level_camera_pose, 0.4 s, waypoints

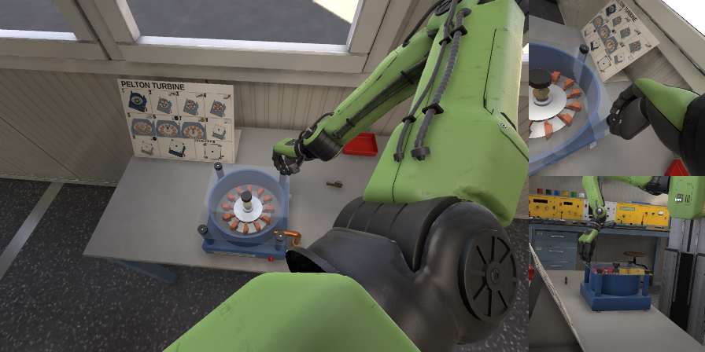R 62 583 401, 3 100 -5, -59 5 80, 16, tips 12 30 124, 24 61 125, 6 60 124, -10 44 55. Base. Head -37 57. Camera 758, 0 84 54, 100 0 0
R515646350503600495441505580016t500500500i500500500m500500500r500500500 B500500500 E500500

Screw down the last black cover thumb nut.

R515646350503600494443506582001t512529488i497485495m500489495
